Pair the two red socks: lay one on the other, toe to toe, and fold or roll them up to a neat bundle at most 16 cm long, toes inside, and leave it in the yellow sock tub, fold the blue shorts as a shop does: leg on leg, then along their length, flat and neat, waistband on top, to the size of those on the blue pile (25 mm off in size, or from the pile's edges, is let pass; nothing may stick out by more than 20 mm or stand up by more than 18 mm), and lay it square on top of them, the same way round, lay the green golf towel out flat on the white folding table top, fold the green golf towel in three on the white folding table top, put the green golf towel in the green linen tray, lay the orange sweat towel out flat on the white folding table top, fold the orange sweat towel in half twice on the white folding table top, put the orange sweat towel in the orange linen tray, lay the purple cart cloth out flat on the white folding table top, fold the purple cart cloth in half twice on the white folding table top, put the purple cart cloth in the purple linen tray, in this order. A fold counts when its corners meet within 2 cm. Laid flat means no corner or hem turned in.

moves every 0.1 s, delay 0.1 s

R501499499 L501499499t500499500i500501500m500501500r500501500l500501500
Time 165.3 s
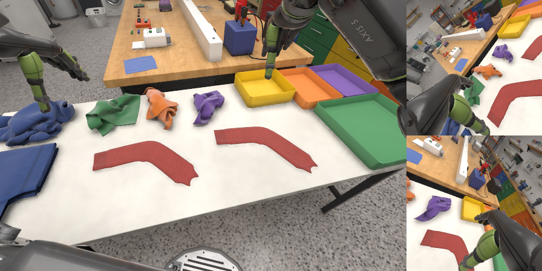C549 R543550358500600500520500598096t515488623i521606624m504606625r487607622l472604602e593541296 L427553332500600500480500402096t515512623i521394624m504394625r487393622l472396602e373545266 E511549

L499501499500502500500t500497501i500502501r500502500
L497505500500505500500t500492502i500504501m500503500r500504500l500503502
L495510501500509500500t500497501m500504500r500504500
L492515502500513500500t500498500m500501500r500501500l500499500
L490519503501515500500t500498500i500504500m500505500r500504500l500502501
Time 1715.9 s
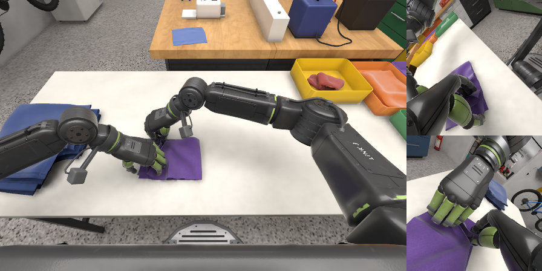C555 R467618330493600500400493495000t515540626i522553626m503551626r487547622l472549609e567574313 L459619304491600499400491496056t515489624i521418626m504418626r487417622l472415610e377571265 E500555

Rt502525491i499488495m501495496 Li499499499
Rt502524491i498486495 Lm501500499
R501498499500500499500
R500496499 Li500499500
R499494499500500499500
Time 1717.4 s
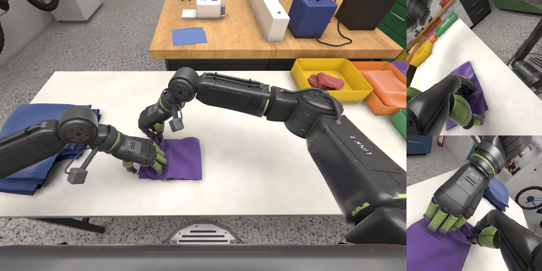C555 R466614329500600500400500495000t514543626i521553626m504552626r487547622l472549609e562569314 L460619304491600499400491496056t515489624i521418626m504418625r487417622l472415610e377571265 E500555

L502500499500501500500t500497500i500501499r500506500l500506500
L503500499501503500500t500492500i500503500m500502501
L504500500501505500500t500495500i500505500m500505501r500504500l500503499
L504500500500506499500t500495500i500505500r500504500l500503499
L504500500500505498500t500497500i500505500m500505500l500503500
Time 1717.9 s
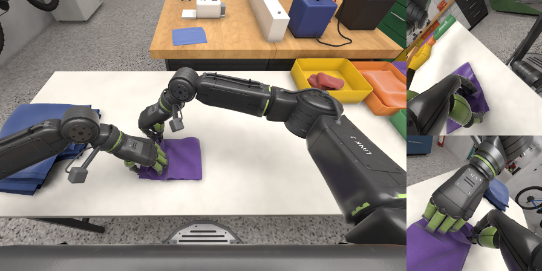C555 R466614329500600500400500495000t514543626i521553626m504552626r487547622l472549609e562569314 L461620304492600500400492501047t515483624i521422626m504421625r487422622l472420609e378572266 E500555

L504500500500505497500i500502500m500501500r500505500l500505500
L503501500500504496500t500491499i500504499m500502499r500504500l500504500
L502501500500503494500t500496500i500505500m500505500l500504500
L502500499500502495500t500501500i500501500m500501500r500503500l500503500
L502500499500501496500t500498500i500503500m500502500r500504500l500504500
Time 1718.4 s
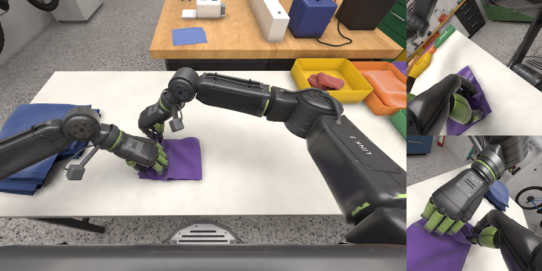C555 R466614329500600500400500495000t514543626i521553626m504552626r487547622l472549609e562569314 L462620304500600500400500508034t515477624i521428625m504427625r487428622l472427609e378573266 E500555

L503500499t500497500i500504500m500504500
L504500499r500504500l500504500
L504499499t500497500i500503500m500504500
L503499499t500499500r500503500l500503500
Lt500494499i500502500r500503500l500503500
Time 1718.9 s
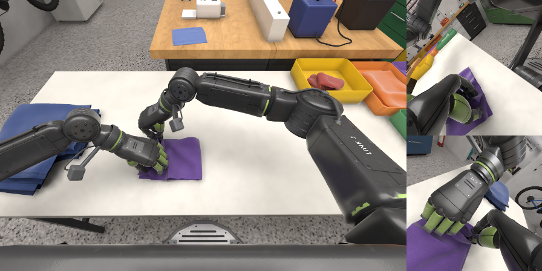C555 R466614329500600500400500495000t514543626i521553626m504552626r487547622l472549609e562569314 L463620304503600500400503509027t515474624i521433625m504431625r487433622l472432609e378573266 E500555

Lt501487497i500506499m500503499
Lt501482495i500508498m500505499r500502500l501502500
Li500508498r500502500l501502500
Lm500504500r500503500l500503500
Lt500496499i500504499r500503500l500503500
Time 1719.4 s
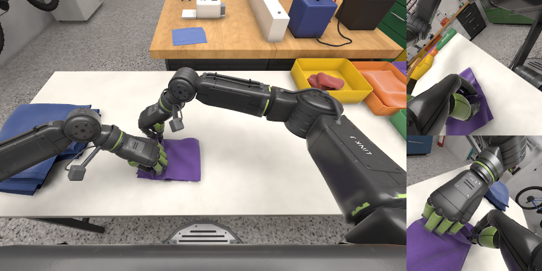C555 R466614329500600500400500495000t514543626i521553626m504552626r487547622l472549609e562569314 L464620304503600500400503509005t516458620i521440623m504436624r487437622l473435609e378573266 E500555

Lm500503500r500503500l500503500
Lt500501501i500502500m500501500
Lm500501500r500502500l500502500
Lt500495499i500505499m500503499r500502500
Lt500493498i500506499l500502500
Lm500503499
Lt500493497i499506498m500503499r500502500l500502500
Lt500492497i499507498m500504499
hold
